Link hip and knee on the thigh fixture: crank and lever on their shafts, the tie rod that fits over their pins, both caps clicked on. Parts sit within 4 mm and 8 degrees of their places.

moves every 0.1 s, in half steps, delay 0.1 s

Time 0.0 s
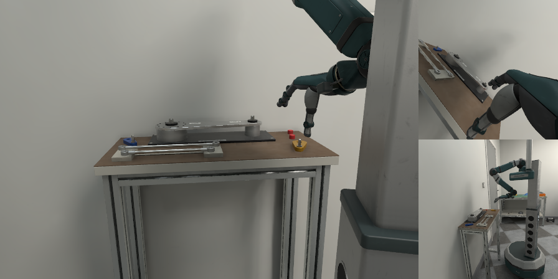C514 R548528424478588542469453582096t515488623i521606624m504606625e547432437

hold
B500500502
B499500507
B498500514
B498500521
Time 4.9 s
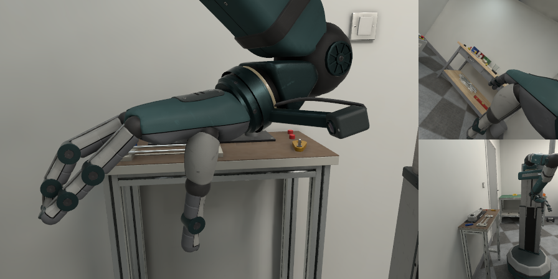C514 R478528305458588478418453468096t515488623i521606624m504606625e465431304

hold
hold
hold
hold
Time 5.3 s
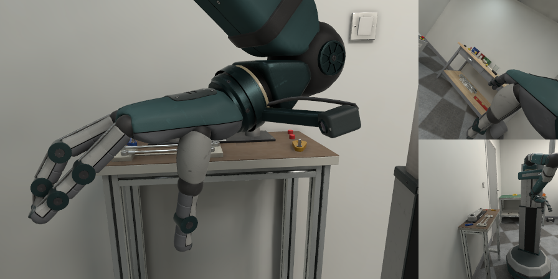C514 R478527304458588478418453468096t515488623i521606624m504606625e465431303

hold
hold
hold
hold
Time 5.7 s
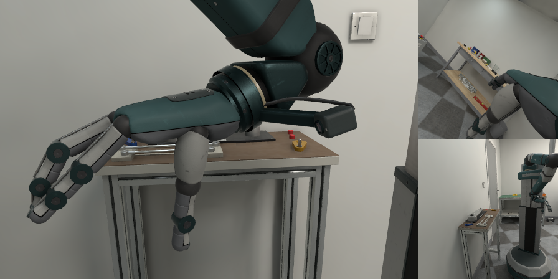C514 R478528305458588478418453468096t515488623i521606624m504606625e465431304

R498500502
R500500510500504498500
R498502524502510494500
R495504546504518490500
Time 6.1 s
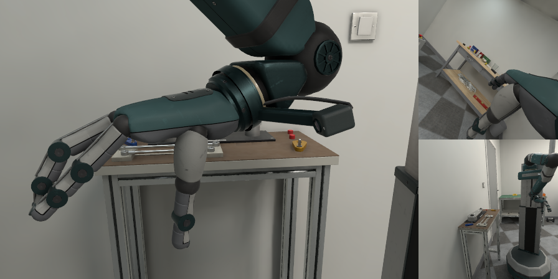C514 R478528307459589480416455470096t515488623i521606624m504606625e464431306

R493504564504526486500
R497504574504532484500
R501504578504534482500
R503506578504534482500
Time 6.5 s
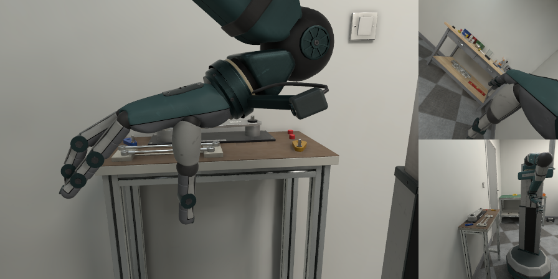C514 R477529322466594491407465489096t515488623i521606624m504606625e458428323

R505506578502534482500
R507506576500534482500
R511506574500534482500
R515506574498534482500
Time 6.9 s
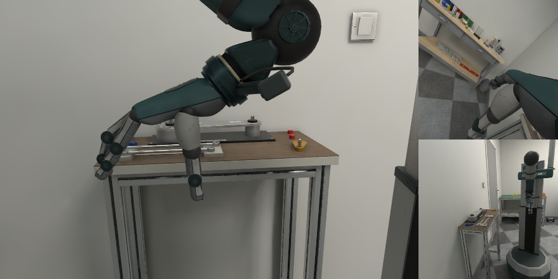C514 R479531338478597498403478513096t515488623i521606624m504606625e457423344

R517506572498536484500
R517506572496536484500
R519506572496536484500
R519506572496534486500
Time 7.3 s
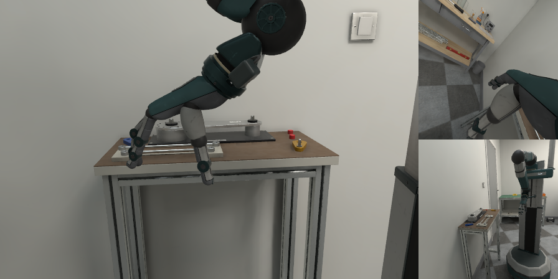C514 R483532353489599499408490538096t515488623i521606624m504606625e461417366

R523506574494536486500
R525506574494536486500
R525506576494536488500
R527506578494536490500
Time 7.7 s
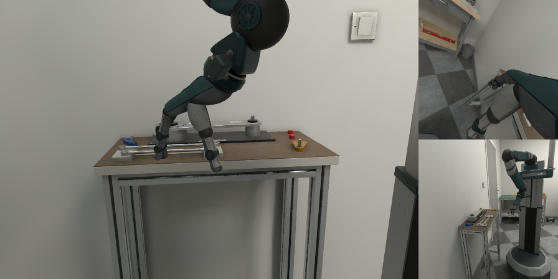C514 R488534369498600496421501561096t515488623i521606624m504606625e471410386

R529506582492536490500
R533506586494538492500
R539506590494538494500
R543504595496538496500
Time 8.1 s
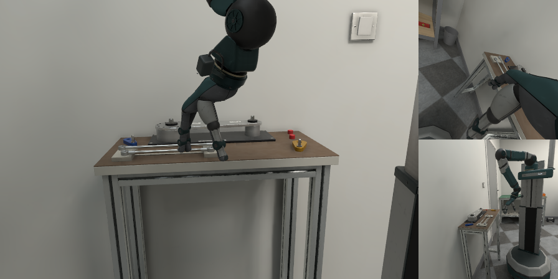C514 R495535386502600491441509581096t515488623i521606624m504606625e487403403

R549502597496538496500
R557502597498536498500
R563502597500536498500
R571500593500536500500
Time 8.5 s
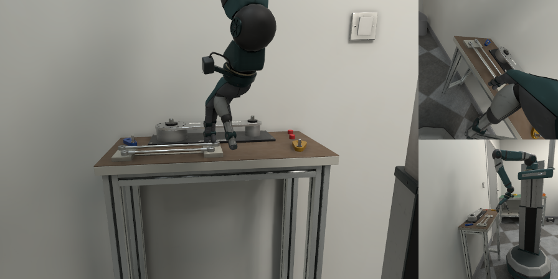C514 R505536407500599488466511593096t515488623i521606624m504606625e507397414

R575498589502534500500
R581498583504532500500
R585498579506532500500
R589498573506530500500
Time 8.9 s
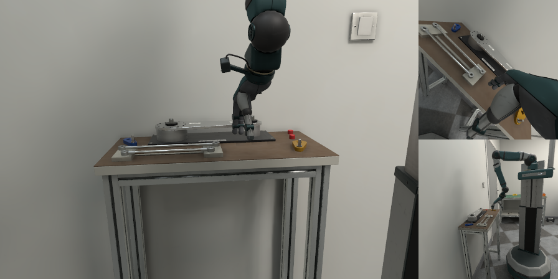C514 R521536425496599490490509599096t515488623i521606624m504606625e527395420

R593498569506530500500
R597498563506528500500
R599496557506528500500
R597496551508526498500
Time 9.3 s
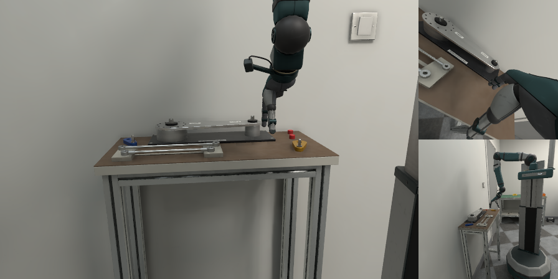C514 R541535439494600495511505599096t515488623i521606624m504606625e545394421

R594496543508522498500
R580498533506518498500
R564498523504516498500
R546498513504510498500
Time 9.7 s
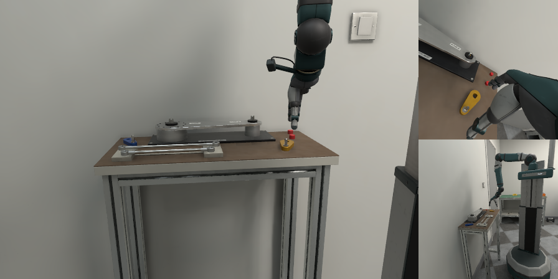C514 R557535447494600500526501597096t515488623i521606624m504606625e557394419

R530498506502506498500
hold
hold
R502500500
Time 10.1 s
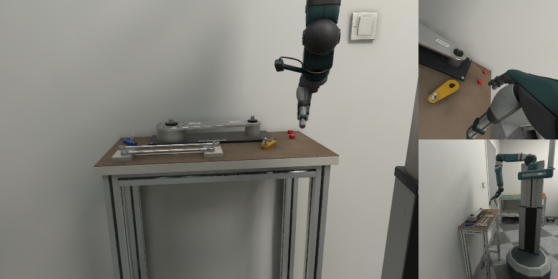C514 R561534448495600501528500596096t515488623i521606624m504606625e559394419

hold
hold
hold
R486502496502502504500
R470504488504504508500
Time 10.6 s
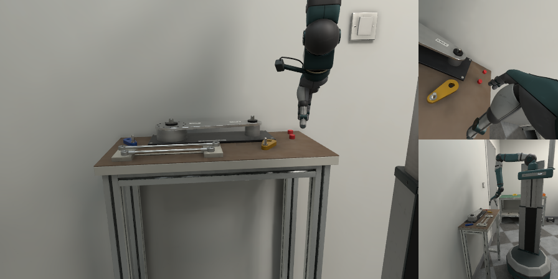C514 R561534448495600502528500596096t515488623i521606624m504606625e559394419

R446510477506506512500
R426514469508506516500
R416516467508506520500
R416516465506506520500
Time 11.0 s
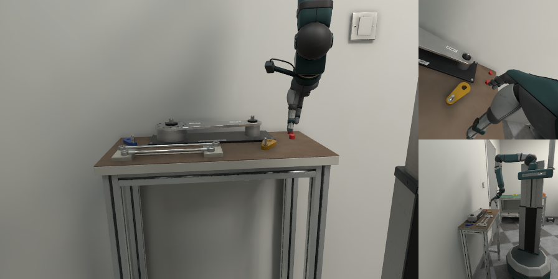C514 R548537443485599506532499595096t515488623i521606624m504606625e550399421

R426514471506504518500
R442510477504502514500
R460508484502500510500
R474504492502500506500
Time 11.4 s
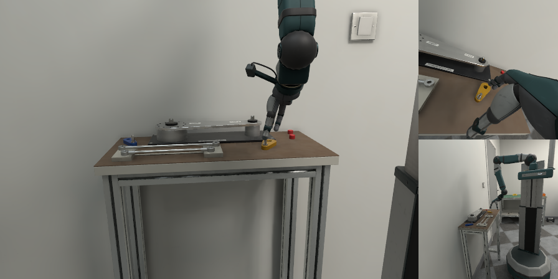C514 R534539437474596510535500594096t515488623i521606624m504606625e541404422

R486502496
hold
hold
hold
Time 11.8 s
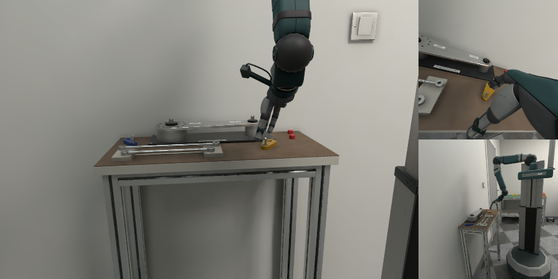C514 R532540437472595511535500594096t515488623i521606624m504606625e539405422

hold
R498508500
R498518500
R498524500
R498526500500500500500
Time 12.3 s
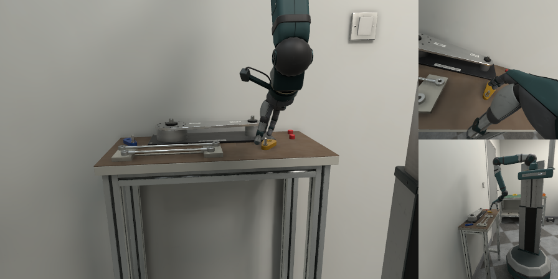C514 R531543437472595511535500594096t515488623i521606624m504606625e539408423

R500522500
R500514498
R500506492500498498500
R500502484500496496500
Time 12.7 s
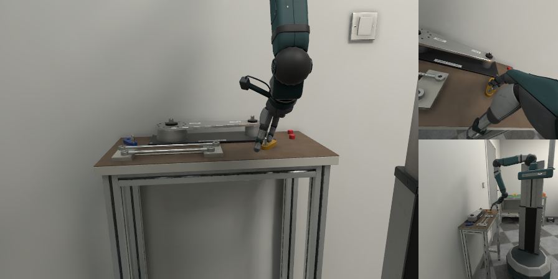C514 R531546436472595510534500594096t515488623i521606624m504606625e539411423

R506500476498492492500
R512500474496490488500
R514500476494490488500
R512500480496490490500
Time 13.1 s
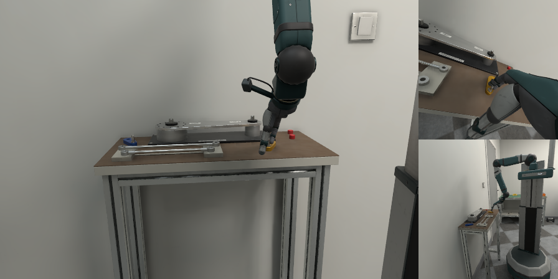C514 R533546431478597506528500596096t515488623i521606624m504606625e540411423

R508500486498492492500
R506498492
R506492502498498498500
R504482510
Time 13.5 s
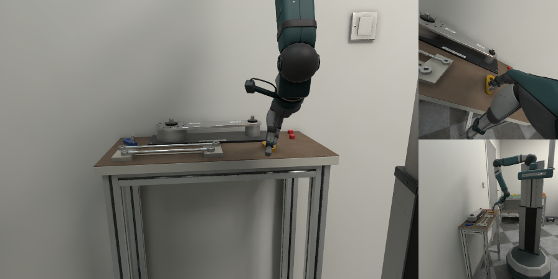C514 R535546429482598504524500597096t515488623i521606624m504606625e541410423

R504472516
R504466520500498498500
R508474540498492492500
R513488562498486488500
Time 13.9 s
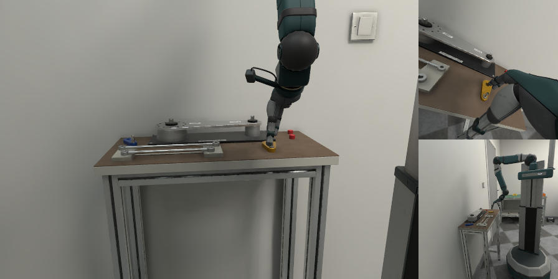C514 R536540434485599503521500598096t515488623i521606624m504606625e542402422

R513496570498486486500
R513500560498486488500
R509500544498490492500
R506498526498494494500
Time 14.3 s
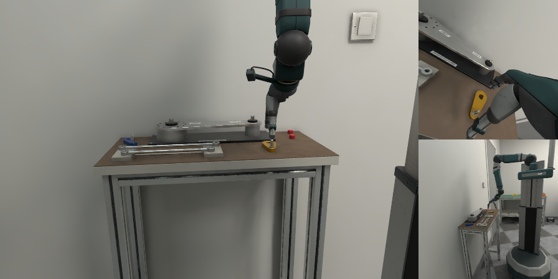C514 R539540447493600501512500599096t515488623i521606624m504606625e543399422

R504498512
hold
hold
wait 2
Rm500499500
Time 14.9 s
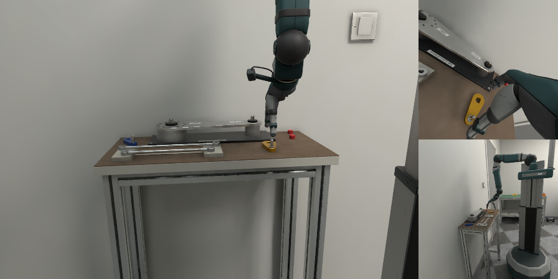C514 R539540449494600500511500599096t515488623i521606624m504606625e544399422

Ri498500500m500485500
Ri496500500m500453485
Ri495500500m501445465
Ri496500500m502458453
Rm502482464
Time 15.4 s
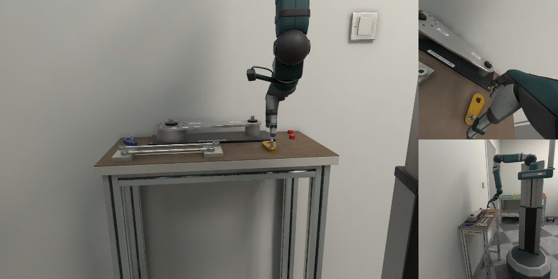C514 R539540449494600500511500599076t515488623i517606624m505553601e544399422

hold
hold
hold
R498504500500498498500t500505502i500494502
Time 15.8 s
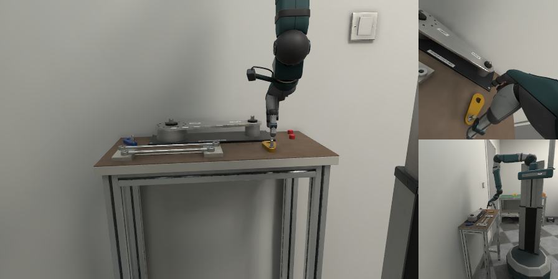C514 R539540449494600500511500599072t515488623i515606624m506543575e544399422

R498512500500494496500
R498526500500492496500
R498536500500492496500i500496501
R498538500t500506501i500492501m500500498
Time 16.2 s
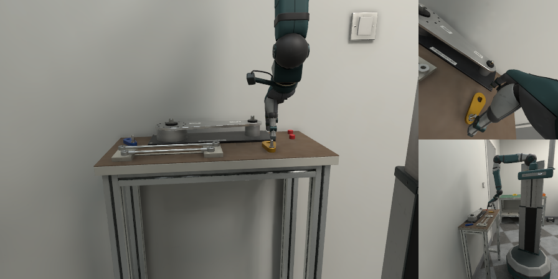C514 R539544449497600500507500600064t515493625i515600626m506543574e543404422

R498534500t500501500i499500500m500501500
R500526500t500506501i500498501m500500499
R500516500t500502499i500499499m500500501
Ri500499499
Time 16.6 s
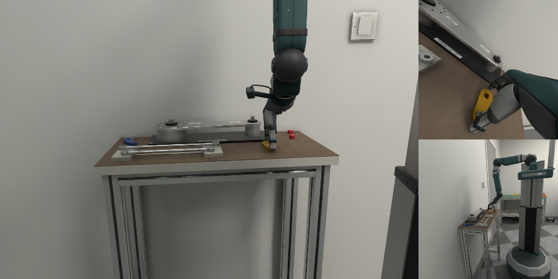C514 R539550449497600500505500600058t515497625i515596627m506544574e543410423

Rt500501499i500500499
Rt500496500i500498500
Ri500496500
hold
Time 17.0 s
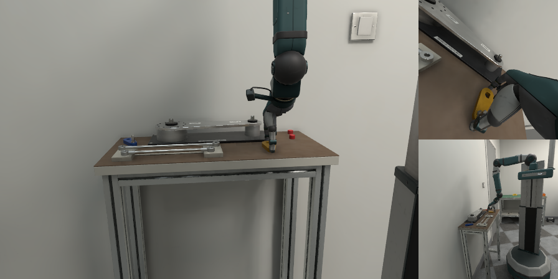C514 R539550449497600500505500600057t515496625i515593626m506543574e543410423

Ri500497500
Ri500496500
Rt500499500
Ri500497500
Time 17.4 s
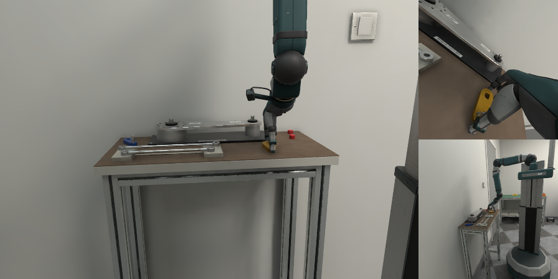C514 R539550449497600500505500600057t515494625i515589626m506543574e543410423

Rt500502500i500499500
Rt500508501i500494500m500500498
Rt500513502i500489500m500500497
Rt500513502i501488500m500500497
Rt500514502i501487500m500500497
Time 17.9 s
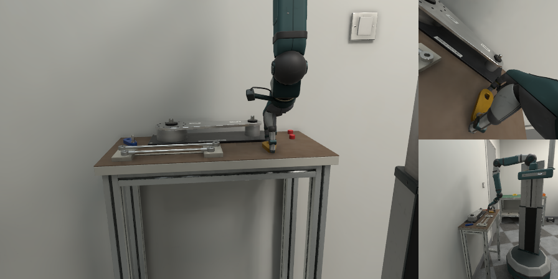C514 R539550449497600500505500600054t515496625i515587626m506544571e543410423

Rt500513501i501487500m500500497
Rm500500497
Rm500500497
hold
Rm500500497
R496488500500498500500
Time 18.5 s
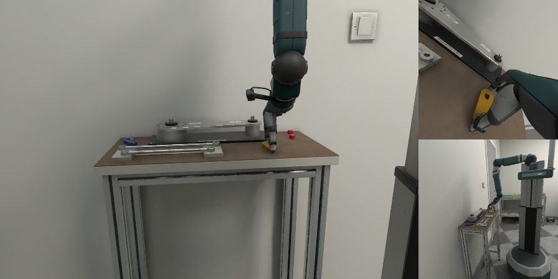C514 R539550449497600500505500600054t515497625i515587626m506544567e543410423

R486476504502496500500m500500497
R462466514506490500500
R438462521514486502500
R424468525522484502500m500501499
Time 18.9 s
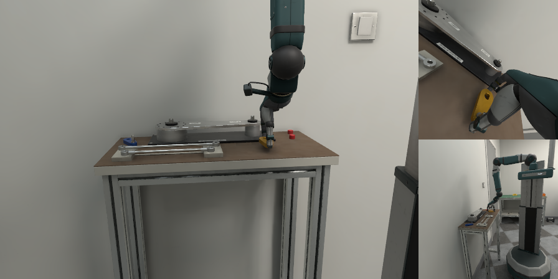C514 R533545451497600503500497600054t515497625i515587626m506544564e537405422

R420474525528482504500
R416478525532482506500
R416478525530484508500
R412478527524484508500
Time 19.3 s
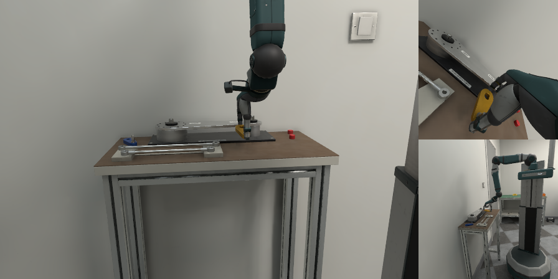C514 R516539457492597523488476596054t515497625i515587626m506545563e525408421

R406478531514482506500
R404474535498482502500
R404472537484484498500
R408474537474486494500
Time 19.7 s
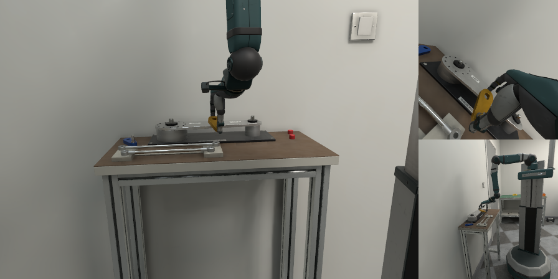C514 R496534464487595526477471593054t515497625i515587626m506545563e514403418

R412476535470488492500
R414476533470488492500
R420480531474490492500
R432486525482492494500
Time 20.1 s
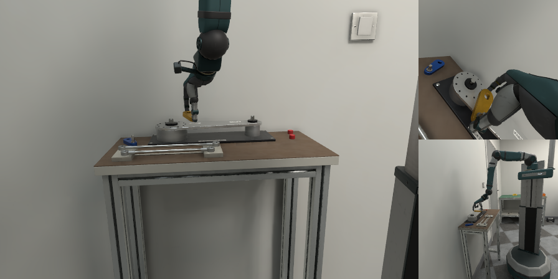C514 R478530471491599505468492594054t515497625i515587626m506545563e507397414

R446496519488494496500
R466506512494496498500
R482510506
hold
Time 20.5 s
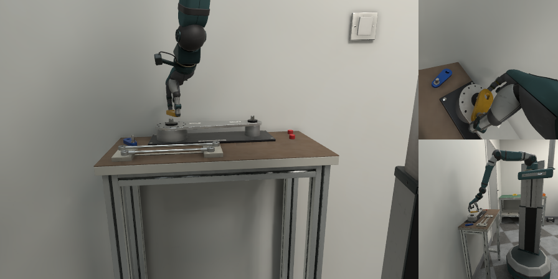C514 R468530474494600497464501593054t515497625i515587626m506545563e504400413

hold
hold
hold
hold
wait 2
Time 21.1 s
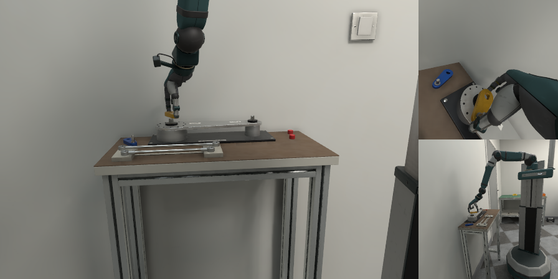C514 R468530474494600497464500593054t515497625i515587626m506545563e504400413

R500502500
R500508500
R500510500
R500510500
R500510500
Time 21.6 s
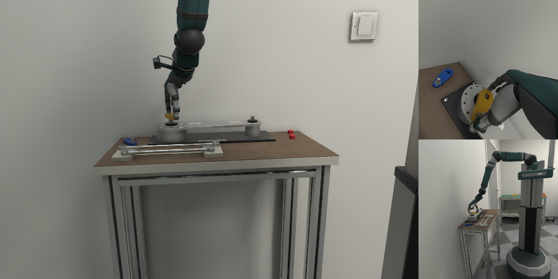C514 R468532474494600497464500593054t515497625i515587626m506545563e504402413

R500508500t501513502
R500508500
R500508500
R500506500
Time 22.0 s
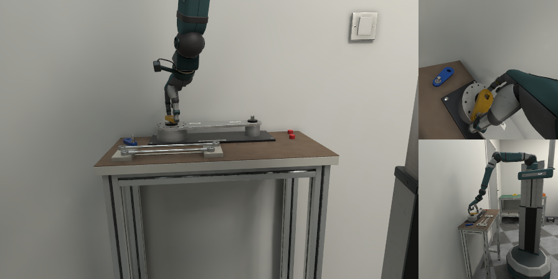C514 R468534474494600497464500593054t516496625i515587626m506545563e504404414

hold
hold
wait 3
R500502500
R500506500t500510501i500490500
